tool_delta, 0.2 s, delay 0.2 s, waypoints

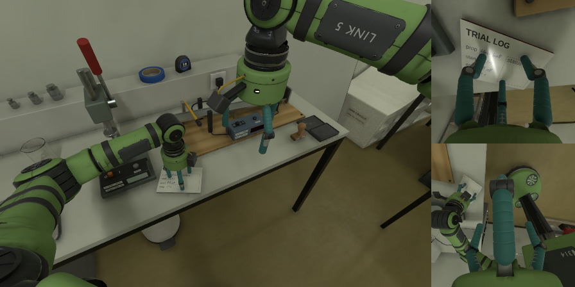R 75 284 311, 0 100 0, 95 0 -32, 102. L -122 589 408, -1 100 0, 70 0 71, 68. Camera 607, 0 72 70, 100 0 0

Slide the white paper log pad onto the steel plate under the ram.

R500500500500500500501 L465521500500500478500
